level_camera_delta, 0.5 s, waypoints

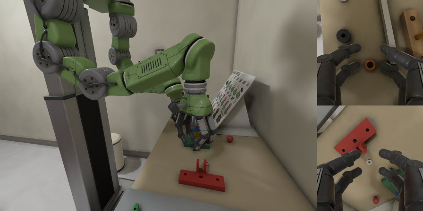R 96 236 399, 0 100 0, -59 0 81, 30, tips 18 -23 147, 18 23 147, -18 23 146, -18 -24 147. L 121 319 778, 25 82 51, 90 0 -43, 31, tips 19 24 146, 18 -23 146, -18 -26 147, -18 26 147. Base. Camera 345, -2 28 96, 100 6 0

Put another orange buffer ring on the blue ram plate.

R500500501500500500499t500500500i500500500m500501500r500500500 L500502504501500500481t500489499i500512498m500513498r500487498 B500500500
